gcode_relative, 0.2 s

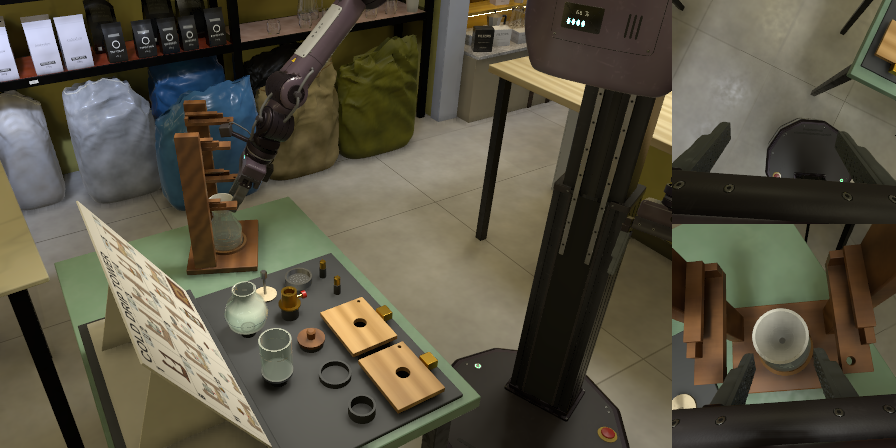R 366 -653 133, 36 -35 -87, -71 -70 0, 61. L 254 198 255, 34 -1 -94, 0 -100 1, 110. Base. Camera 1144 289 866, -64 -53 -56, -63 77 0

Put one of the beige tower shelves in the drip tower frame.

T1 G91 G1 X-7.6 Y8.5 Z3.4
